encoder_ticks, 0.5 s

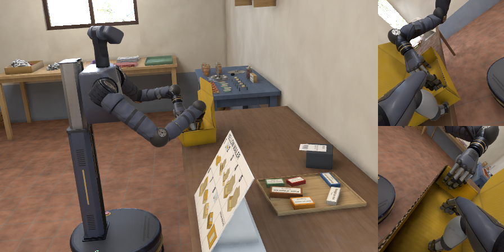R joints 47 16 -51 86 -106 82 129, 491 18 797, 1 1 -100, -19 98 0, 80, tips 15 0 125, 21 95 126, 4 94 125, -13 97 121, -28 97 106. L joints 24 52 -31 117 84 -69 -39, 418 169 822, 1 -10 -100, -20 98 -10, 35, tips 16 -27 123, 21 -77 125, 4 -77 125, -13 -89 122, -27 -74 109. Torso joints 631. Base. Camera 386 -2010 1517, 4 95 -31, 100 -6 -6
2583,2227,1471,3021,841,2976,3521,80,15,0,125,21,95,126,4,94,125,-13,97,121,-28,97,106,2317,2642,1694,3379,3009,1258,1602,35,16,-27,123,21,-77,125,4,-77,125,-13,-89,122,-27,-74,109,631,0,0,2048

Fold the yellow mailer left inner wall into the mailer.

2580,2226,1467,3011,838,2975,3516,82,15,-2,125,21,95,126,4,96,125,-13,96,121,-28,97,106,2328,2648,1687,3377,3000,1238,1610,30,16,-30,123,21,-73,125,4,-75,124,-13,-88,122,-27,-73,109,630,0,0,2048
